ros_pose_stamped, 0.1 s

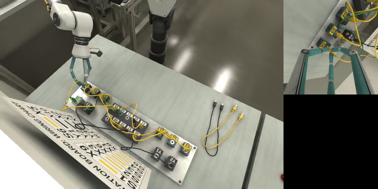R 575 -202 72, 58 6 -81, 81 3 58, 9, tips 0 -14 200, 9 4 200, -6 6 201. Base. Camera 772 260 688, -40 -22 -89, -45 89 -2
pose: {position: {x: 0.5746, y: -0.2020, z: 0.0718}, orientation: {x: 0.656, y: 0.689, z: 0.234, w: 0.200}}
gripper: {position: 0.0089}
thumb: {thumb_x: 0.0000, thumb_y: -0.0141, thumb_z: 0.2003}
index: {index_x: 0.0088, index_y: 0.0040, index_z: 0.1999}
middle: {middle_x: -0.0064, middle_y: 0.0059, middle_z: 0.2013}
base: {forward: 0.0000, left: 0.0000, turn_left: 0.000}

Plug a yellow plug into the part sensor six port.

pose: {position: {x: 0.5744, y: -0.2014, z: 0.0664}, orientation: {x: 0.657, y: 0.690, z: 0.231, w: 0.197}}
gripper: {position: 0.0000}
thumb: {thumb_x: 0.0000, thumb_y: -0.0121, thumb_z: 0.1983}
index: {index_x: 0.0018, index_y: 0.0020, index_z: 0.1989}
middle: {middle_x: -0.0064, middle_y: 0.0009, middle_z: 0.1983}
base: {forward: 0.0000, left: -0.0002, turn_left: 0.000}
